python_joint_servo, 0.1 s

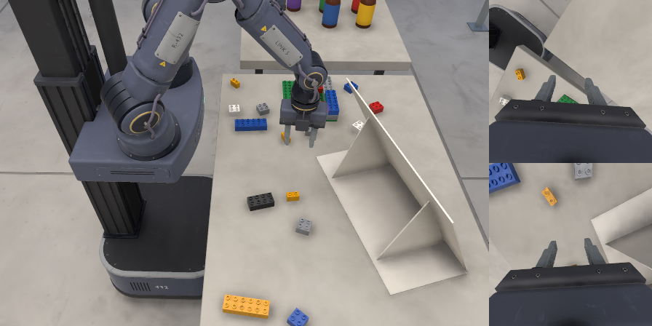R joints -34 42 -30 105 0 40 107, 449 -129 85, 0 1 -100, 99 -11 0, 52. L joints 17 15 -1 117 -27 45 -55, 366 335 122, 0 0 -100, 82 57 0, 55. Torso joints 456. Base. Camera 328 -894 851, -2 67 -75, 100 3 0
right.servo_j([-0.588, 0.734, -0.515, 1.833, -0.002, 0.706, 1.865])
right.gripper.move(0.052)
left.servo_j([0.297, 0.256, -0.019, 2.038, -0.466, 0.789, -0.957])
left.gripper.move(0.055)
torso.move(0.456)
base.move(0.000, 0.000, 0.000)

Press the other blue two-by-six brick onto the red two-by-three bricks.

right.servo_j([-0.500, 0.698, -0.544, 1.851, -0.006, 0.690, 1.803])
right.gripper.move(0.056)
